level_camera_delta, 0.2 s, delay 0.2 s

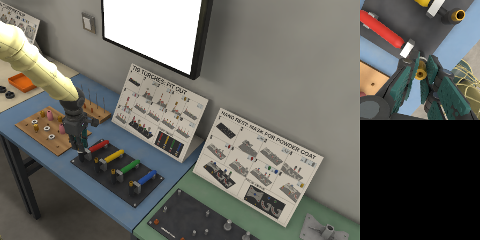R -310 915 882, 1 100 0, -29 0 -96, 14. Base. Camera 1026, 6 64 76, 100 -10 0

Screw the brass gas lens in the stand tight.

R500500500500500500510 B500500500
